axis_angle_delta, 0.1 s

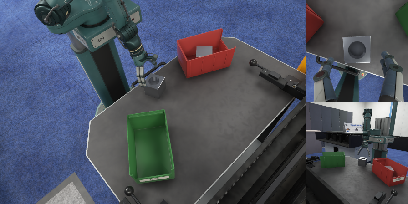R 336 45 114, 27 11 -96, 37 -93 0, 105, tips 0 -60 122, 10 59 123, -10 60 123. Camera 887 -307 836, -49 30 -82, 66 75 -11

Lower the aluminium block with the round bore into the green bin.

position: 0.1 0.0 -0.2; gripper: 10.2; thumb: 0.0 0.3 0.1; index: 0.0 -0.2 0.1; middle: 0.0 -0.1 0.1
